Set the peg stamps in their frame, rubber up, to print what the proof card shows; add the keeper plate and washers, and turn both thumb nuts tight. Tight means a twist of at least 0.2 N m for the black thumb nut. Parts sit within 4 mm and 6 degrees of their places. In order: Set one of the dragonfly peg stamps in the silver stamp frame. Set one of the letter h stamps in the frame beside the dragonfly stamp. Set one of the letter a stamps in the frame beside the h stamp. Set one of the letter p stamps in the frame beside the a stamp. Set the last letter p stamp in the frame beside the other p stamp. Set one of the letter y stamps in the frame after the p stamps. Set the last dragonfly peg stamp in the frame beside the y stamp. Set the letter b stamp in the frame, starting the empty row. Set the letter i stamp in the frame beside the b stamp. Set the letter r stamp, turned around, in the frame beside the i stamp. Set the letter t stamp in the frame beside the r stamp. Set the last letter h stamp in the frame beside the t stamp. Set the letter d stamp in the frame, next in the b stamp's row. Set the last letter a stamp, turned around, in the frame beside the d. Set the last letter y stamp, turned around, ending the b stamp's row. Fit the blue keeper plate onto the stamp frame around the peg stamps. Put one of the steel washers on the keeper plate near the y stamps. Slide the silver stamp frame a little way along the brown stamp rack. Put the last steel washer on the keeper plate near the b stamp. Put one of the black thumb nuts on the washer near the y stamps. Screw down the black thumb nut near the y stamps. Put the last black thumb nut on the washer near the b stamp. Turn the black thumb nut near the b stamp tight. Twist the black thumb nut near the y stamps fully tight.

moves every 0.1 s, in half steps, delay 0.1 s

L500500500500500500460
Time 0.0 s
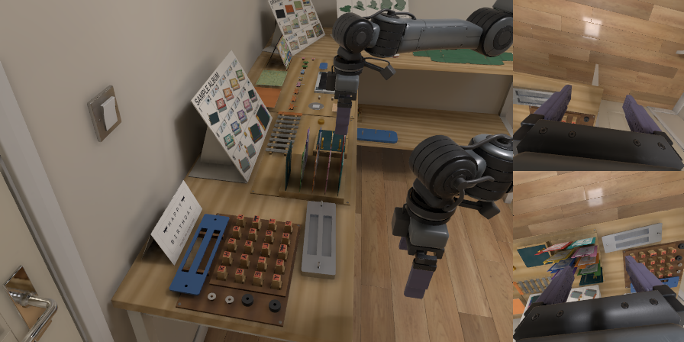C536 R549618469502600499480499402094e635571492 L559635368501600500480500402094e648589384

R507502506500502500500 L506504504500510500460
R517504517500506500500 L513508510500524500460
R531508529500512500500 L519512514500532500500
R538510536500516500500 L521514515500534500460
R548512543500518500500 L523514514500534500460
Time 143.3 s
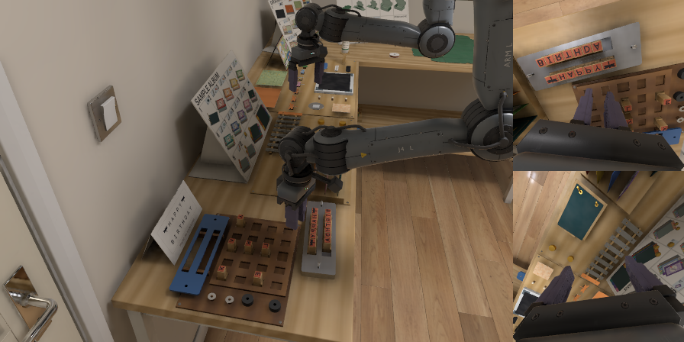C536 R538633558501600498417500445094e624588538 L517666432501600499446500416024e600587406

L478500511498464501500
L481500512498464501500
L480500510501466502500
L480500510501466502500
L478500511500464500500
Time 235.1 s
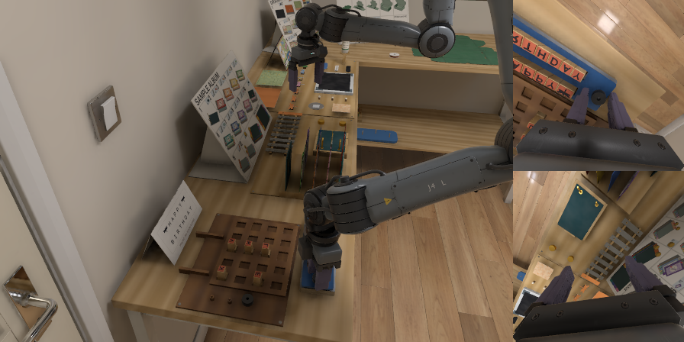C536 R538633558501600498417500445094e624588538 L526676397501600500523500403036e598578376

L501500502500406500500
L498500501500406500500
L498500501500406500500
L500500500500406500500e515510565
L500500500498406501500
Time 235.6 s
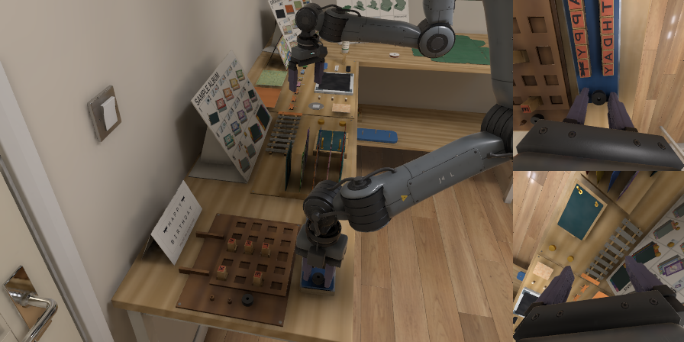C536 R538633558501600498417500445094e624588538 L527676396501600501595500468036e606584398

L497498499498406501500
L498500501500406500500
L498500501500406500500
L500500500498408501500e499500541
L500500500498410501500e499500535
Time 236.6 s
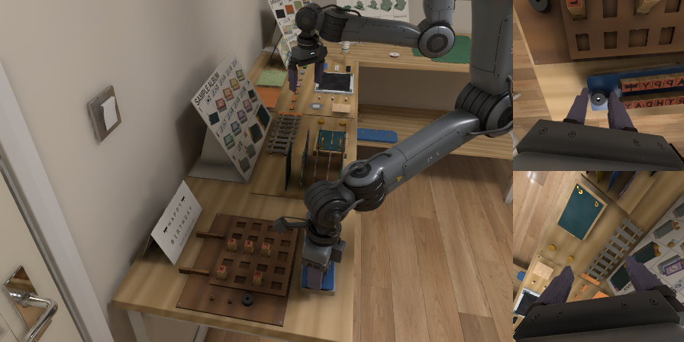C536 R538633558501600498417500445094e624588538 L527676396500600501545499589036e606585423

hold
L500500500500500500464
hold
hold
hold
hold
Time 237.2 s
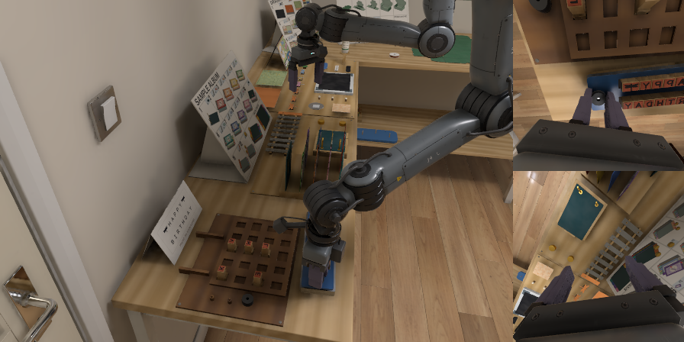C536 R538633558501600498417500445094e624588538 L528676396500600501545499589025e606585423

hold
L499500498499504503500
L499500498499522503500
L500500500500542500500
L499500498500566500500
L500500500500586500500e508498449
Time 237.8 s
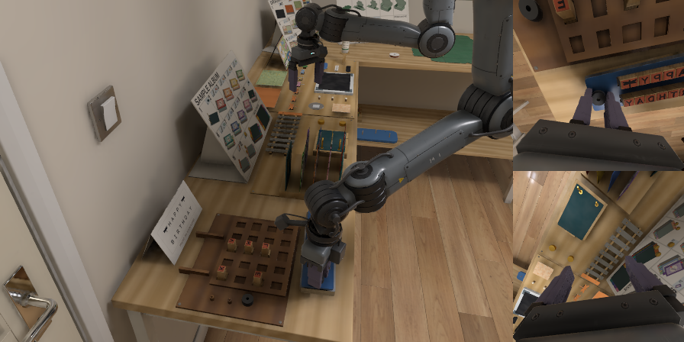C536 R538633558501600498417500445094e624588538 L528676396500600501559499581025e607585421

L500500500498594501500
L500500500498596501500
L500500500500596500500
L500500500500596500500e495494433
L499500498500596500500e490492426
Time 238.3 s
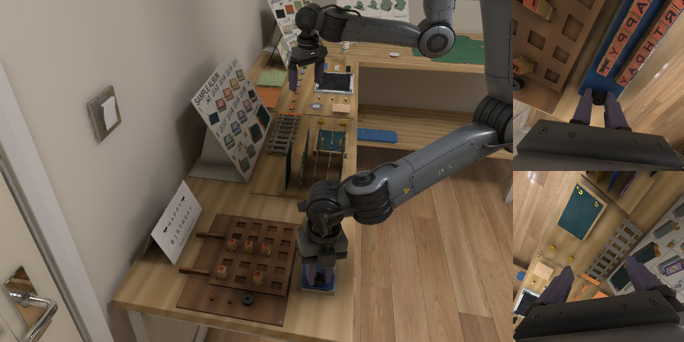C536 R538633558501600498417500445094e624588538 L527676396500600501600500507025e608585407

L499500498500596500500e485490426
L499498498498596501500e482486423
L499498498498596501500e478480423
L499498498500596500500e471478423
L497498499500596500500e466476425
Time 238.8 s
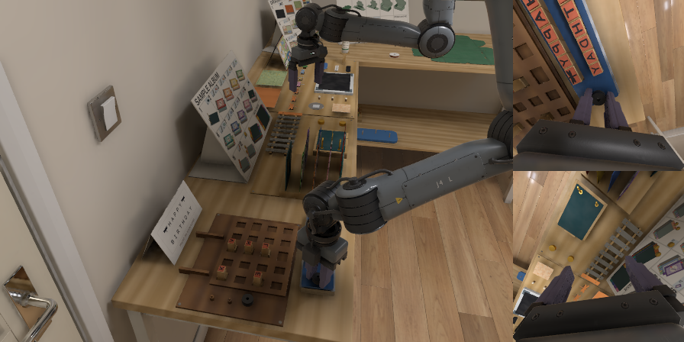C536 R538633558501600498417500445094e624588538 L527676396501600500566500425025e603581387

L497498499500596500500e463472429
L497498499500594500500e460470432
L497498499500594500500
L497498499500596500500
L498498501500596500500
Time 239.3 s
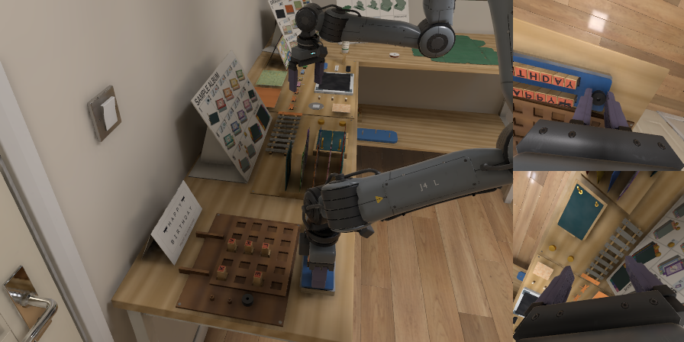C536 R538633558501600498417500445094e624588538 L527676397501600500490500401025e593574368

L500498500500596500500
L500496500500596500500
L499496498500594500500
L500496500500594500500
L498498501500594500500
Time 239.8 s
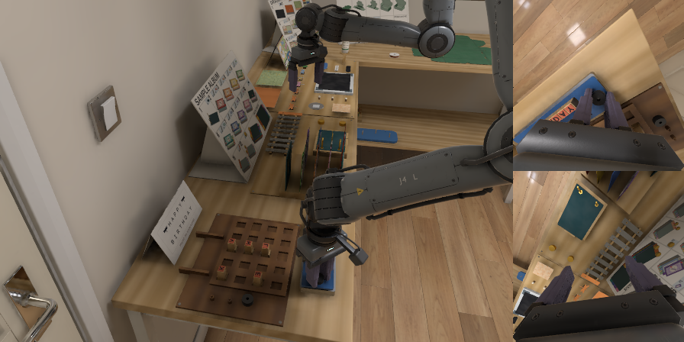C536 R538633558501600498417500445094e624588538 L527676397500600499414500448025e580566357

L498498501500594500500
L498498501500596500500
L498498501500596500500
L498498501500594500500
L500498500500594500500
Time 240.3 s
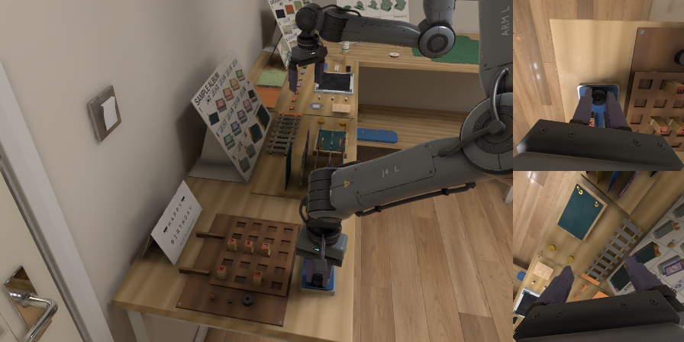C536 R538633558501600498417500445094e624588538 L528676397499600499411500545025e570560352

L500498500500592500500
L500498500500574500500
L500498500500552500514
L500498500500528500511
L500498500500510500500
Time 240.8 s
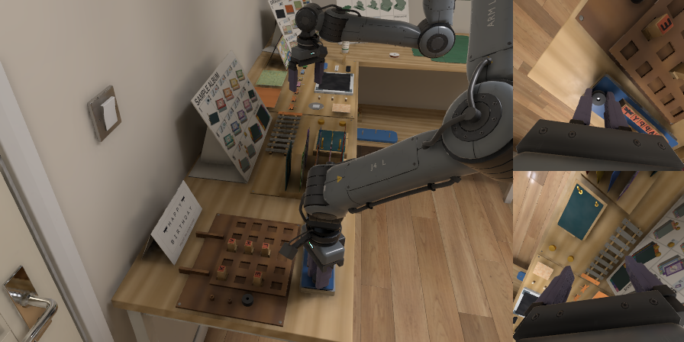C536 R538633558501600498417500445094e624588538 L528676396499600500465500594025e563556351

hold
hold
hold
hold
hold
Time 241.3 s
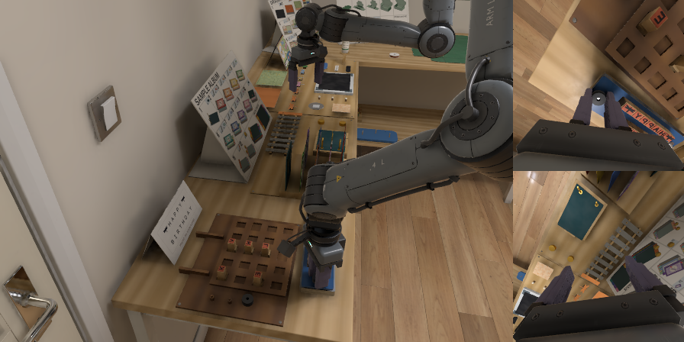C536 R538633558501600498417500445094e624588538 L528676396499600500469500595026e563556350

hold
hold
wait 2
L500502500500496500500
L500502500500478500500
L500500500500454500500
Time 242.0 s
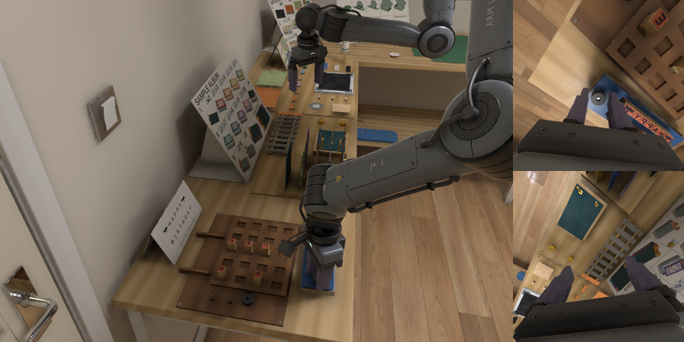C536 R538633558501600498417500445094e624588538 L528676396499600500468500595036e563556350

L500500500500428500500
L498500501500408500500e532520509
L501500502500400500500
L503502501500400500500
L500500500500400500500
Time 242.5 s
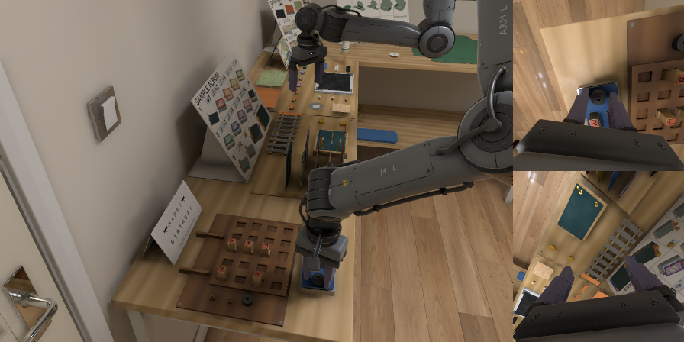C536 R538633558501600498417500445094e624588538 L528676397499600499414500551036e570560352

L498500501500398500500
L498500501500398500500
L500500500500398500500
L499500498500398500500
L500500500500400500500
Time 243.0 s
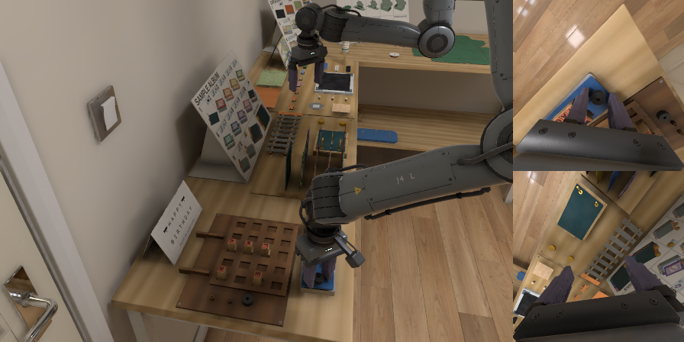C536 R538633558501600498417500445094e624588538 L527676397500600499415500448036e580566357

L500500500500400500500e551532542
L500500500500398500500
L501500502500398500500
L500500500500400500500
L500500500500400500500
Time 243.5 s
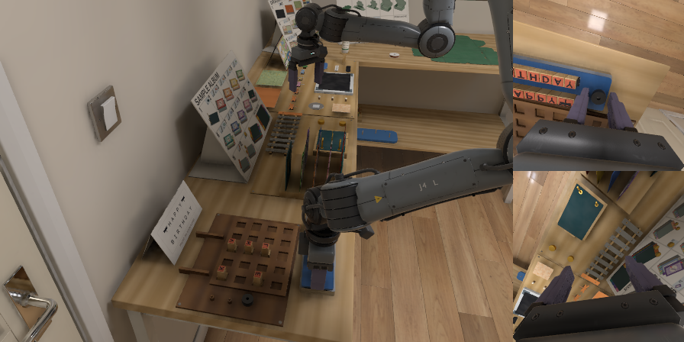C536 R538633558501600498417500445094e624588538 L526676397501600500486500401036e593574369

L500500500500398500500
L500500500498398501500
L500500500497400499500
L500500500500400500500
L498498501500400500500
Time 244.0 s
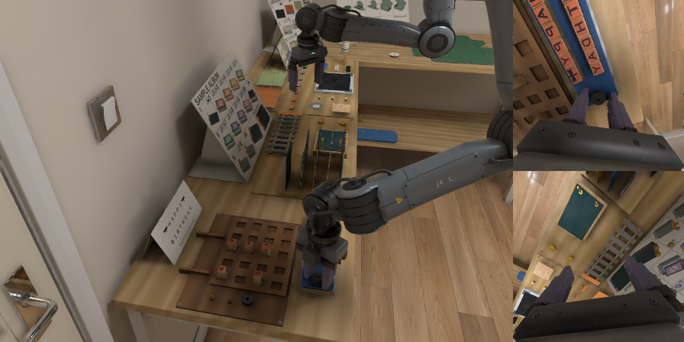C536 R538633558501600498417500445094e624588538 L526676396501600501581500441036e604582389

L500500500498400501500
L498500501498398501500e512506562
L498500501498400501500e506504558
L497500499498400501500e503504555
L498500501500400500500e499502552
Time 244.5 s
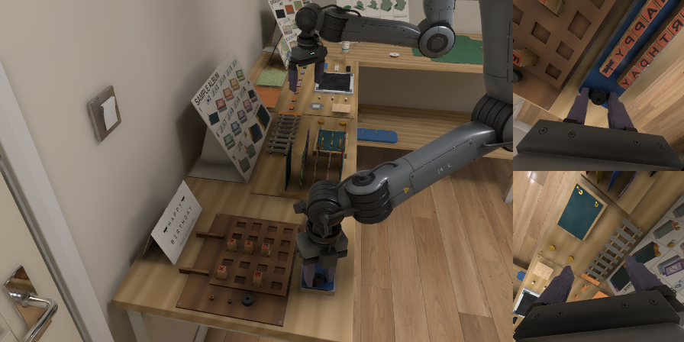C536 R538633558501600498417500445094e624588538 L527676396500600501594499535036e608585410

L500500500500404500500
L497498499498422501500
L500500500498444501500
L499500498498470501500
hold
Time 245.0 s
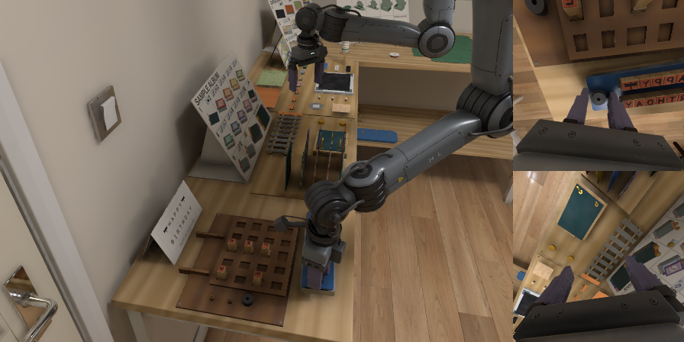C536 R538633558501600498417500445094e624588538 L528676396499600501546499589036e607585423

hold
hold
L500500500500500500464
hold
hold
hold
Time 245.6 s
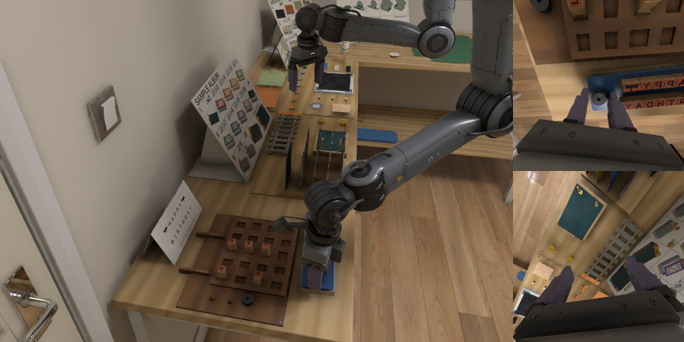C536 R538633558501600498417500445094e624588538 L527676396499600501545500589035e607585423

hold
hold
L500500500500504500500
L500500500500522500500
L500500500500542500500
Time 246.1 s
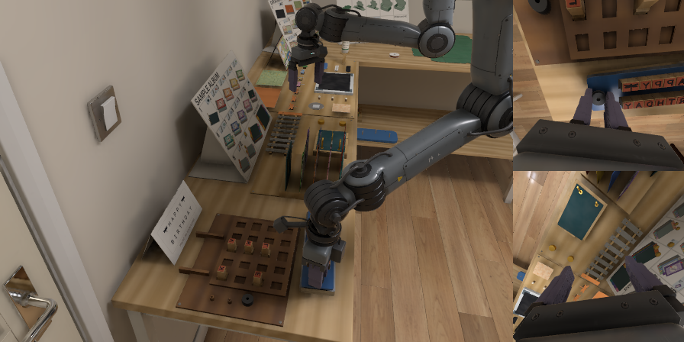C536 R538633558501600498417500445094e624588538 L527676396499600501546500589024e607585423

L500500500500566500500
L500500500500586500500e507498448
L500500500500594500500
L500500500500596500500
L500500500500596500500
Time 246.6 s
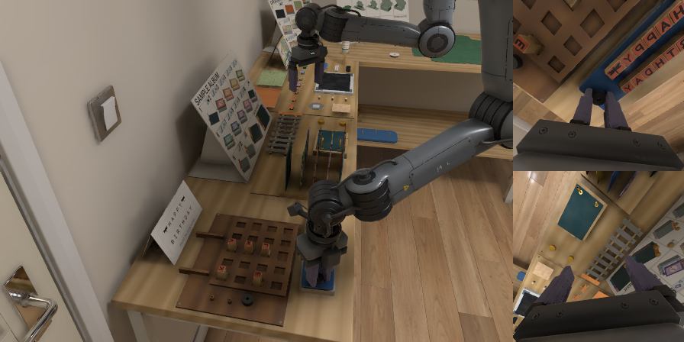C536 R538633558501600498417500445094e624588538 L527676396500600501591500542024e608585413

L500500500498594501500
L500500500498596501500e489492425
L499500498500596500500e483488421
L499500498500594500500e478486423
L497500499498594501500e473482422
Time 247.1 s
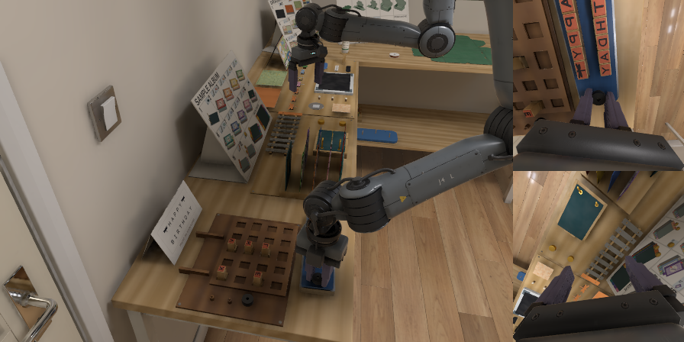C536 R538633558501600498417500445094e624588538 L527676396501600501584500445024e606583395

L499500498498596501500e469478424
L500500500500596500500e466474425
L500500500500594500500
L497500499500594500500
L497500499500594500500
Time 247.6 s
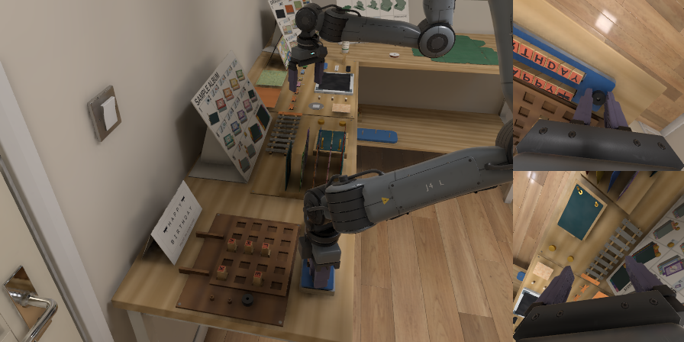C536 R538633558501600498417500445094e624588538 L527676397501600500507500400024e597577374

L497498499500594500500
L498498501500594500500
L498498501500596500500
L498498501500596500500
L498498501500594500500
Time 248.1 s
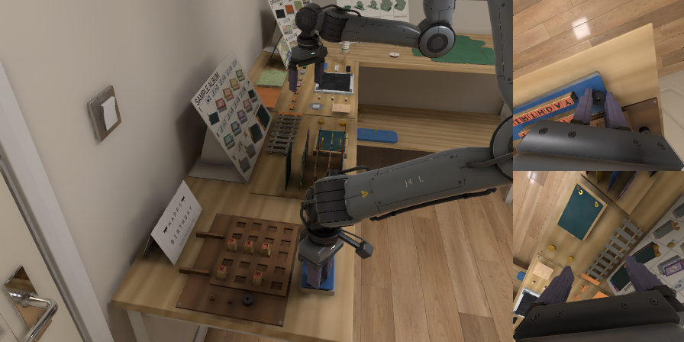C536 R538633558501600498417500445094e624588538 L527676397501600499425500434024e585569360

L498498501500594500500
L500498500500594500500
L500498500500594500500
L500498500500594500500
L501498502500594500500
